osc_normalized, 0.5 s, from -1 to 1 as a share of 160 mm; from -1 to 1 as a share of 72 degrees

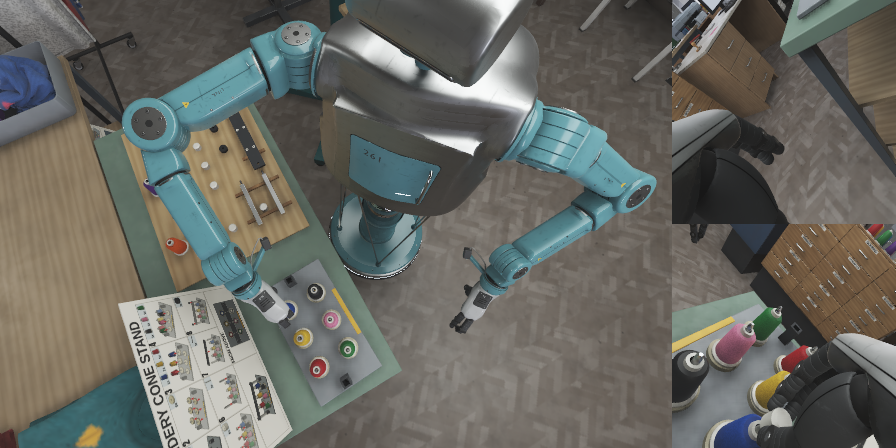R 502 -118 123, 0 0 -100, 44 90 0, 14, tips 16 32 124, 21 60 125, 4 62 125. L 294 324 -14, 0 0 -100, -100 0 0, 96, tips 15 12 123, 21 -106 124, 4 -106 125. Base. Camera 477 44 928, -27 -15 -95, -41 91 -3

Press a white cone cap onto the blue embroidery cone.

[0.006, 0.006, -0.161, 0.000, 0.000, 0.000, 1.00, 0.000, 0.000, 0.000, 0.000, 0.000, 0.000, 0.000, 0.000, 0.000, 0.000, 0.000, 0.000, 0.000, 0.000, 0.000, -1.00, 0.000, 0.000, 0.000, 0.000, 0.000, 0.000, 0.000, 0.000, 0.000, 0.000, 0.000, 0.000]
